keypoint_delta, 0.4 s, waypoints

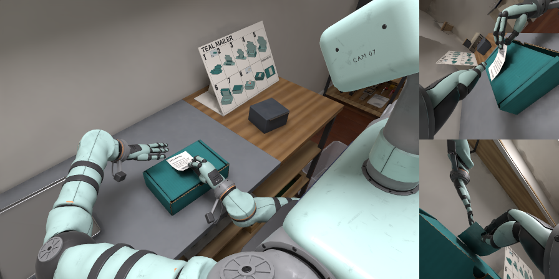R -54 614 538, -60 41 69, -27 -91 31, 0, tips 13 36 104, 18 43 105, 3 42 105. L -195 622 542, 3 99 13, -70 11 -71, 23, tips 47 -87 62, 22 -118 85, 4 -129 86. Base. Camera 1575, 0 68 73, 100 0 0

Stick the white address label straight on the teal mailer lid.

R500503500t502522490i498485492m501491495 L500500500497501496503500503t500500500i500498497m500500500
